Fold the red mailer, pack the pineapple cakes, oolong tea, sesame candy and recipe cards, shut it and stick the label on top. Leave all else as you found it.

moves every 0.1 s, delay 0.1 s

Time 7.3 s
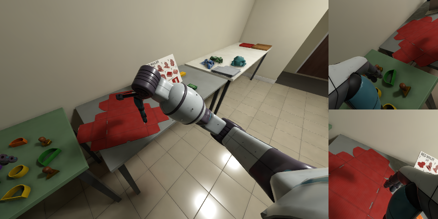C542 R470602363500600500463500593119t521487652i530630654m506630655e576609331 L369600279500600500537500407119t521514652i530370654m506370654e369614164 E478542

Re510485488 Le515490491
Re510483488 Le515489491
Re510482488 Le515488491
Re510482487 Le515487491
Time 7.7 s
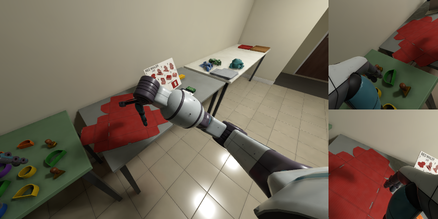C542 R468612366500600500463500593119t521487652i530630654m506630655e579613330 L367610282500600500537500407119t521514652i530370654m506370654e373620164 E478542

Re510481487 Le515487491
Re509480487 Le515487492
Re509479487 Le515487492
Re508478487 Le515486492
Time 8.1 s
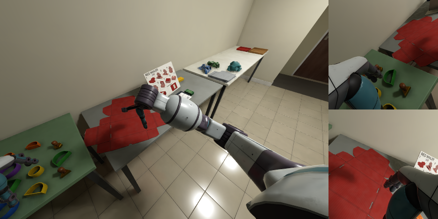C542 R466624371500600500463500593119t521487652i530630654m506630655e581615329 L365622287500600500537500407119t521514652i530370654m506370654e379625165 E478542

Re507480488 Le513487493
R500499500e506484490 L500499499e510490495
Re504488493 Le508492497
R500498500e503490495 Le506494498
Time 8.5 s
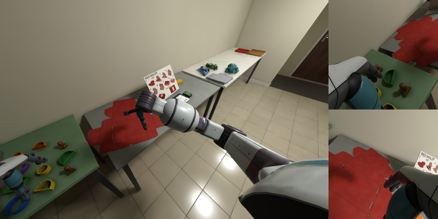C542 R464633376500600500463500593119t521487652i530630654m506630655e581618330 L363631292500600500537500407119t521514652i530370654m506370654e381630168 E478542

R500498500 L500498501
Re501495497 Le502497500
hold
hold
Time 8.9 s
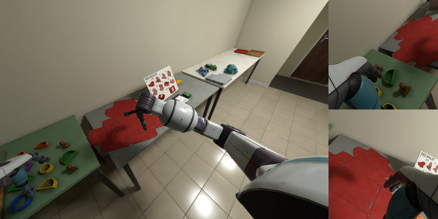C542 R464636378500600499463501593119t521487652i530630654m506630655e581618331 L362634294500600500537500407119t521514652i530370654m506370654e381632169 E478542

hold
hold
hold
E502500
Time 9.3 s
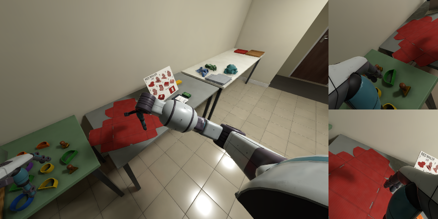C542 R463636379500600500463500593119t521487652i530630654m506630655e581618331 L362634294500600500537500407119t521514652i530370654m506370654e381632170 E478542

E518500
E546500
E572500
E583501
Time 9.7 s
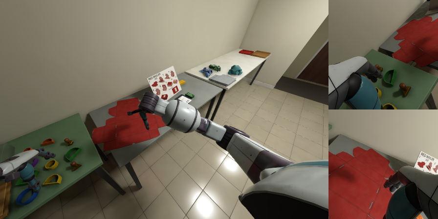C542 R472636381500600500468500595119t521487652i530630654m506630655e587618326 L366634302500600500532500405119t521514652i530370654m506370654e378632177 E481542

E570501
hold
hold
hold
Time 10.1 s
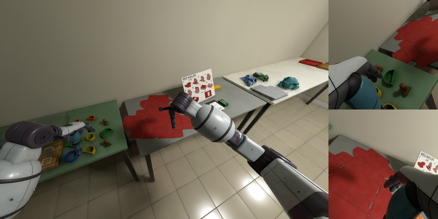C542 R519636382500600500499500600119t521487652i530630654m506630655e611618295 L394634340500600500501500400119t521514652i530370654m506370654e367632217 E499542

hold
hold
hold
hold
R500500494 L507501507500503500500t500497501i500503501m500503500
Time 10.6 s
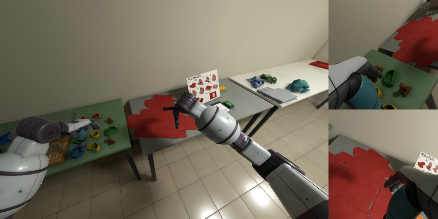C542 R521636382500600500500500600119t521487652i530630654m506630655e612618294 L396634342500600500500500400119t521514652i530370654m506370654e367632219 E500542

R500501488 L515501515500507500500t500494501i500506501m500507500
R500503481 L523501525500512500500t500491501i500509501m500510500
R500504477 L529501530500515500500t500490500i500510500m500511500
R500505475 L532502532500516500500t500490500i500510500m500511500
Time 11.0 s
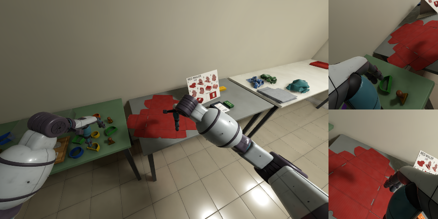C542 R521637375500600500500500600119t521487652i530630654m506630655e614620290 L404635350500600500485500401104t522504653i530380655m506380654e366631229 E500542

R500505474 L532502532501516499500t500497500i500501500m500501500
R500504474e509503488 L531502531501516499500t500487501i500507501m500505500
R501504473 L531503531501516499500t500497500i500502500m500502500
R501503474 L532503532501515499500t500497500m500505500e515502539
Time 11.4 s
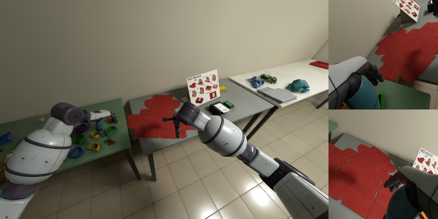C542 R521639364500600501500499600119t521487652i530630654m506630655e618621285 L417636363500600500463500407086t522493654i530388655m506386654e368630246 E500542

R500504473 L533503533500515499500i500497499m500501500
R500504474 L533503533500516500500t500490500i500504500m500504500
R500505474 L532503533501516500500t500501500i500500499m500501500
R500506473 L533504532501515499500i500502500
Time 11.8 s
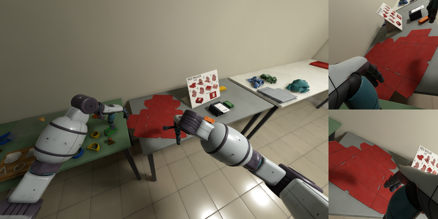C542 R521640355500600501500499600119t521487652i530630654m506630655e620623281 L429637375499600499445499416082t522491654i530388655m506389654e373630259 E500542

R501505473e507503488 L533504532501515499500m500499500
R501505473 L533505531501514500500
R500505474 L533508530501513500500
R500506474499501500500 L532510530501513500500
